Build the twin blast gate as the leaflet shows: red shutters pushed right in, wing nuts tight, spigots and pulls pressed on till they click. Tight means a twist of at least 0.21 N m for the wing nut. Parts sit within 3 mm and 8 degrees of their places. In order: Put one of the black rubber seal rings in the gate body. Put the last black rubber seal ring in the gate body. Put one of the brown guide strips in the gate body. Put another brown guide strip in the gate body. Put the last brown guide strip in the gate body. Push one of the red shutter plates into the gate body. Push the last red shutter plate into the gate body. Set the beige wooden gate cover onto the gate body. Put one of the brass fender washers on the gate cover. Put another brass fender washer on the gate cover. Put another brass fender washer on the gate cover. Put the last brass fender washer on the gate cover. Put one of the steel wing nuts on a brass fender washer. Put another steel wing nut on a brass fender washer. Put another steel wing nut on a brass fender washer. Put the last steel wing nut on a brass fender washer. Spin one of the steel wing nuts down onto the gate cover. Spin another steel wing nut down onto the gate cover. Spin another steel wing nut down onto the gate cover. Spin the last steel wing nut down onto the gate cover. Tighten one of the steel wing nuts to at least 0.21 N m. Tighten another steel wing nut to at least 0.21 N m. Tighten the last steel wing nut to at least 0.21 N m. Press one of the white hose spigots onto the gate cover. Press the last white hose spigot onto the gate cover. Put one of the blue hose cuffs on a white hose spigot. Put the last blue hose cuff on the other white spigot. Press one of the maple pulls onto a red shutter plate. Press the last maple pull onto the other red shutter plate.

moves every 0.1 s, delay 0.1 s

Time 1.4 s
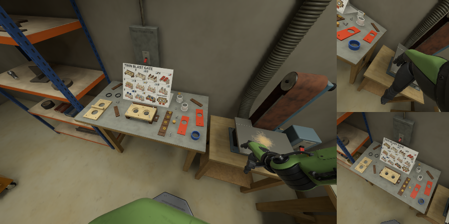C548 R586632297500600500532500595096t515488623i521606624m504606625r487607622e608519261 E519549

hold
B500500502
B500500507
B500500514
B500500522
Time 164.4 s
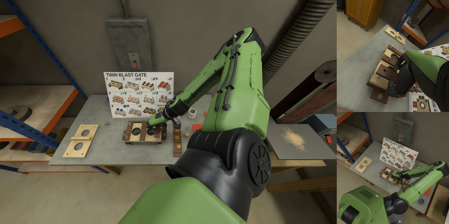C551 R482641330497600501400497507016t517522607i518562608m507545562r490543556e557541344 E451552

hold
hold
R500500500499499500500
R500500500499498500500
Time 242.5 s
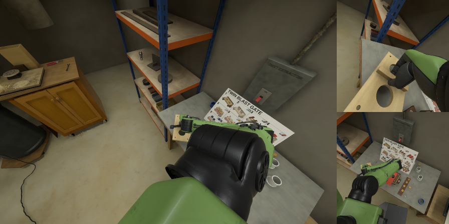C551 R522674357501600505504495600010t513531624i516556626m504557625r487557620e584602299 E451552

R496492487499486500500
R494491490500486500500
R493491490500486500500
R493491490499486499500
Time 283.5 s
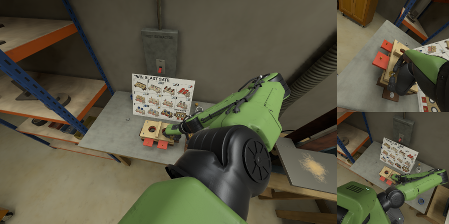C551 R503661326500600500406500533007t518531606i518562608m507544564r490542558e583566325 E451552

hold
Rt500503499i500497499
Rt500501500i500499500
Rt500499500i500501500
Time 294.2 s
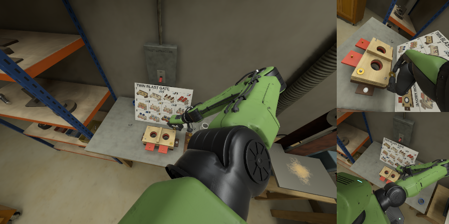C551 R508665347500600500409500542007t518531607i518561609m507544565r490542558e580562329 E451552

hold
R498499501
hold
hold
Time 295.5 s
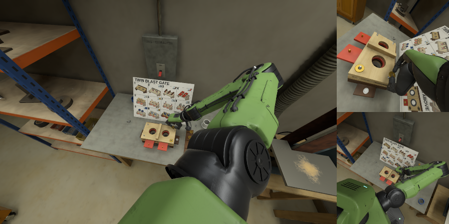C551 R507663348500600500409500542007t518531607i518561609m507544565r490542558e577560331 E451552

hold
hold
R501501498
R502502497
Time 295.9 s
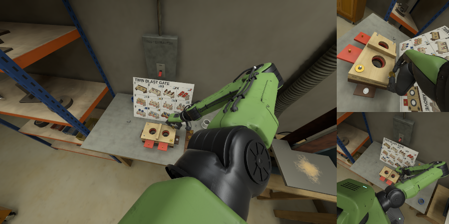C551 R507663348500600500409500542007t518531607i518561609m507544565r490542558e577560331 E451552

R502502497
hold
hold
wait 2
R500501500
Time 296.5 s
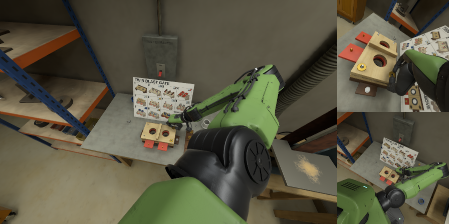C551 R507664347500600500409500542007t518531607i518561609m507544565r490542558e579562330 E451552

R500505500e499504501
R500509500e499508501
R500508500t500502499i501494497e499507501
hold
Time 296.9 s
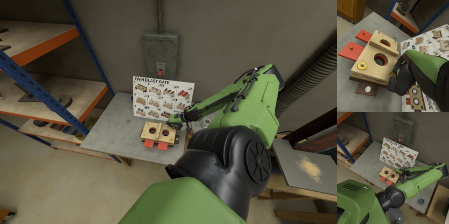C551 R507664347500600500409500542007t518531606i518561608m507544565r490542558e578561331 E451552

Ri501494497
hold
Rt500501499i501495498m500500501
Rr500500501
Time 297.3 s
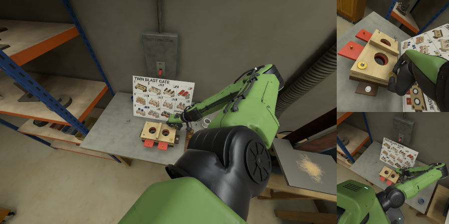C551 R507664347500600500409500542007t518531607i518561608m507544565r490542558e578561331 E451552

Ri500497499
Rt499500500i499500500m500500499r500500499
Rt500498500i500502500m500500499r500500499
Rt500496501i500503500
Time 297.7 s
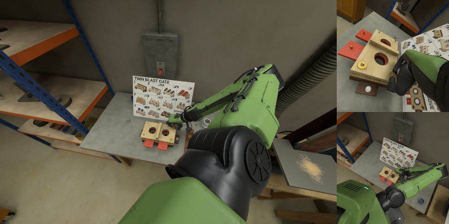C551 R507664347500600500409500542007t518531607i518561609m507544565r490542558e578561331 E451552

Rt500495501i500504500
Rt499495500i499506500m500499504r500499504
Rt499497499i499505499m500500506r500499505
Rm500500506r500498506
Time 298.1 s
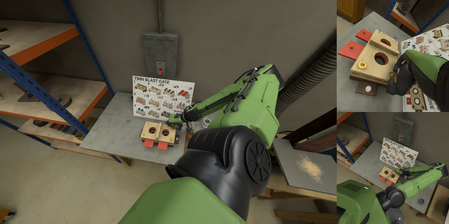C551 R507664347500600500409500542014t518526607i518566609m507544565r490542558e578561331 E451552

Rm500500505r500499505
Rm500499504
Rr500500502
hold
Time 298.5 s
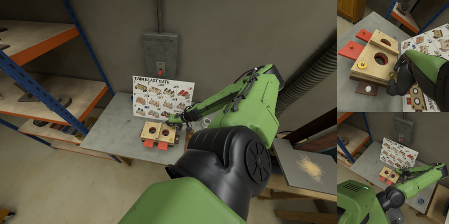C551 R507664347500600500409500542017t517525606i517569608m507544573r490540565e578561331 E451552

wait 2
R500498500
R500491500e500491500
R500483499e499483501
R500480499e499479501
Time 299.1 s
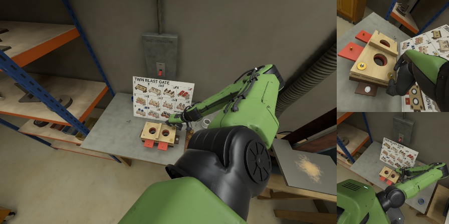C551 R507664347500600500409500542016t517525606i517569608m507543574r490540566e578562330 E451552

R500482499e500482500
R500489500e500489500
hold
hold
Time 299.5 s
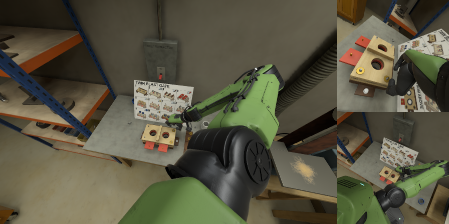C551 R507664347500600500409500542016t517525606i517569608m507543574r490540566e578561331 E451552

hold
hold
R500500500
R503502502
R507505504
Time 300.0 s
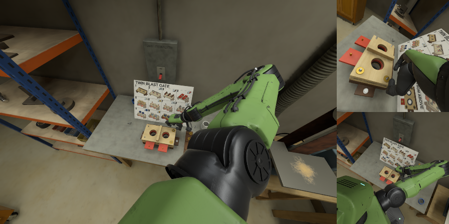C551 R507664347500600500409500542016t517525606i517569608m507543574r490540566e578561331 E451552

R512508508
R517511511500501499500
R520512510501501499500
R521513508
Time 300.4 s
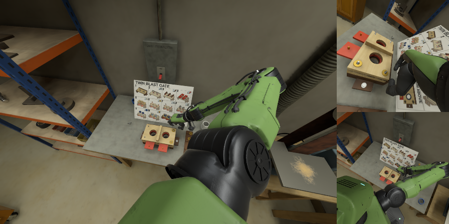C551 R512667350500600500409500542016t517525606i517569608m507543574r490540566e580563329 E451552

R523514503500499500500
R524515498500497500500
R522515492500496500500
R520514487500496500500
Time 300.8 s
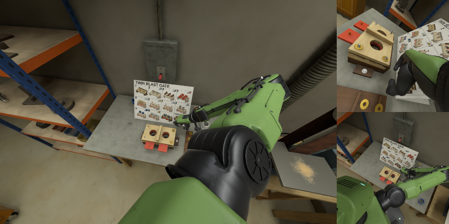C551 R522673352501600501409500540016t517525606i517569608m507543574r490540566e584567324 E451552

R518512483499495500500
R518512482499494500500
R516511482500495500500
R515509484500496500500
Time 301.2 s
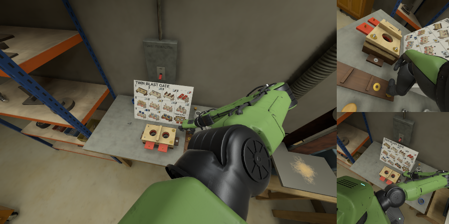C551 R530679345500600500406500533016t517525606i517569608m507543574r490540566e588570318 E451552

R512507487500497500500
R508504491500497500500
R504502495
hold
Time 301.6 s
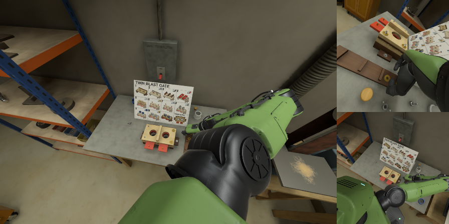C551 R535682340500600500404500529016t517525606i517569608m507543574r490540566e591572314 E451552

hold
hold
R500500500
R500502500
R499503500
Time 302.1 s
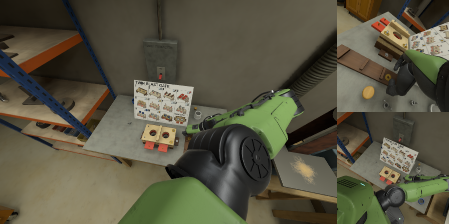C551 R536683339500600500404500528016t517525606i517569608m507543574r490540566e591572314 E451552

R499502500
hold
R500500500
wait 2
R500501500
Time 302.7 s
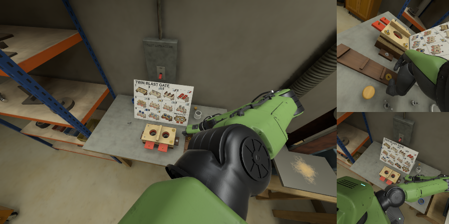C551 R536683340500600500404500528016t517525606i517569608m507543574r490540566e591572314 E451552

R500506500e500506501
R500512500e500512501
R499515500e500515501
R499511500e500511501
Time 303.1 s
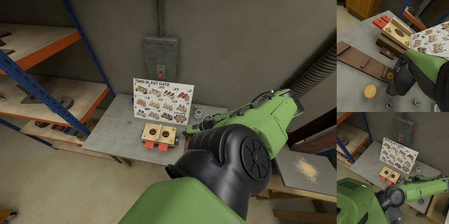C551 R536683340500600500404500528016t517525606i517569608m507543574r490540566e591572314 E451552

hold
hold
hold
hold
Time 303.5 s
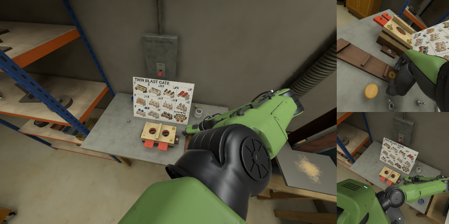C551 R535682340500600500404500528016t517525606i517569608m507543574r490540566e591572314 E451552

hold
Rt501505500i501495500
hold
hold
Rt500502500i500495500
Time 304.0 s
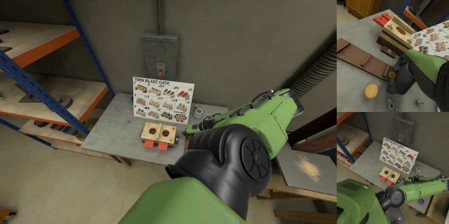C551 R535682340500600500404500528010t518529606i518565608m507543574r490540566e591572314 E451552

Rt500501500i500495500
Rt500502500i500495500
R500500500t500499500i500499500
Rt500502499i501497499m500500499r500500499
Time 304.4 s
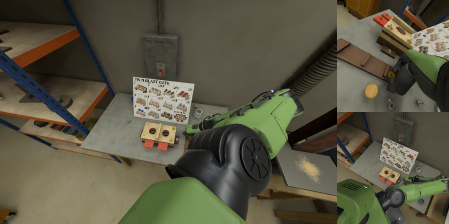C551 R535682340500600500404500528007t518530607i518560608m507543574r490540566e591572314 E451552

Rt500504498i501496498m500500497r500500497
hold
Ri500495498m500500497r500500497
Rm500500497r500500497
Ri501495498m500500497
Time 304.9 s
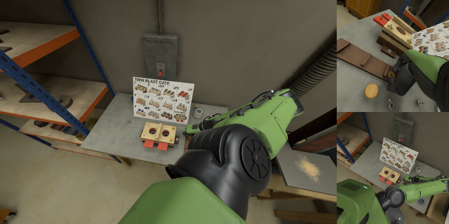C551 R535682340500600500404500528006t518531607i518561608m507543571r490540563e591572314 E451552

Rm500500497r500500497
hold
Rm500500497r500501498
hold
hold
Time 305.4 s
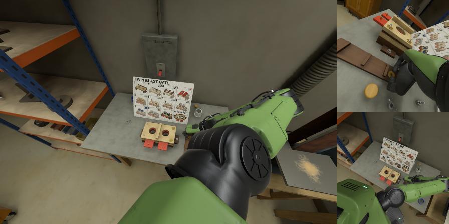C551 R535682340500600500404500528006t518531607i518561608m507543567r490540559e591572314 E451552

Rm500501499r500501499
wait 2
R500498500
R500493500e500492500
R500486500e500486500
